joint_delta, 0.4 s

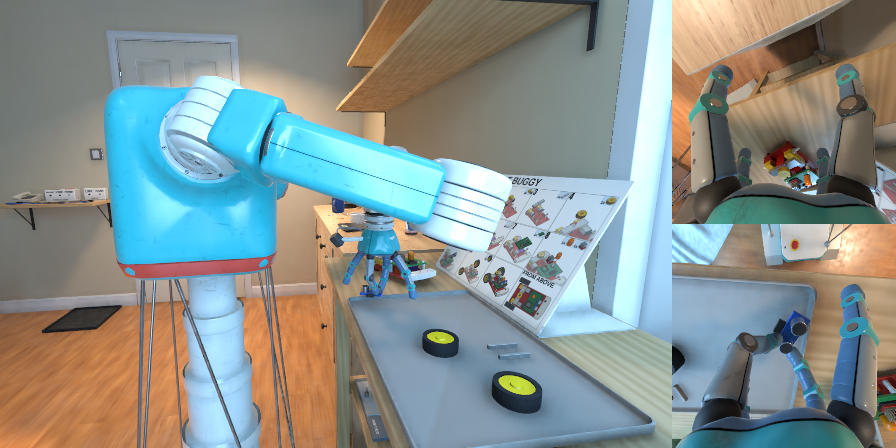R joints 63 40 -69 122 72 -93 51, 335 -119 854, 0 0 -100, 76 65 0, 10, tips 0 -11 123, 77 0 121, 0 13 123, -76 0 121. L joints 76 49 -70 77 -92 87 58, 551 258 913, 0 0 -100, 96 27 0, 126, tips 0 73 123, 72 0 123, 0 -73 123, -72 0 123. Torso joints 430. Base. Camera 63 -761 1111, 27 95 -17, 96 -27 -1

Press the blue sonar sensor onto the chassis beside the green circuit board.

R504501505503507495502490t500511494i500500500m500485492r500500500 Lt500500499i501500499m500500500r500500500 B500500500
